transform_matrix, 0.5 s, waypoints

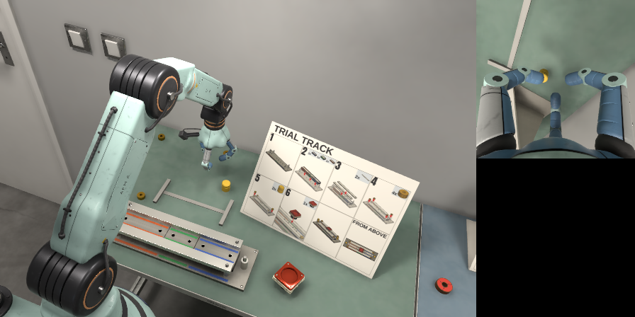R 545 -54 99, -1 0 -100, 100 0 -1, 36, tips 0 -28 132, 21 12 132, -22 12 132. Base. Camera -270 -376 1011, 67 20 -71, 34 -94 6
matrix: 0.004 1.000 -0.015 0.545 1.000 -0.004 0.001 -0.054 0.001 -0.015 -1.000 0.099; gripper: 0.036; thumb: 0.000 -0.028 0.132; index: 0.021 0.012 0.132; middle: -0.022 0.012 0.132
base: 0.000 0.000 0.000

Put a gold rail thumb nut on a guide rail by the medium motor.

matrix: 0.004 1.000 -0.007 0.636 1.000 -0.004 0.001 -0.051 0.001 -0.007 -1.000 0.082; gripper: 0.040; index: 0.025 0.014 0.133; middle: -0.024 0.014 0.133
